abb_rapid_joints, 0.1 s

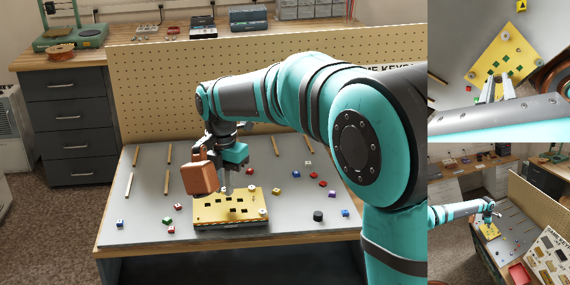R joints 5 11 101 0 67 -128, 745 -57 817, 0 0 -100, -84 -55 0, 17. Base. Camera -30 287 1412, 81 -34 -49, -42 -91 -6
MoveAbsJ [4.8,11.3,101.5,0.1,67.0,-127.9], vmax, fine, tool0;
g_MoveTo 17.1;
Set_base [0.0,0.0,0.0];

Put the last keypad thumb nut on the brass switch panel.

MoveAbsJ [2.5,10.3,102.9,0.1,66.7,-138.7], vmax, fine, tool0;
g_MoveTo 13.3;
Set_base [0.1,0.0,0.0];
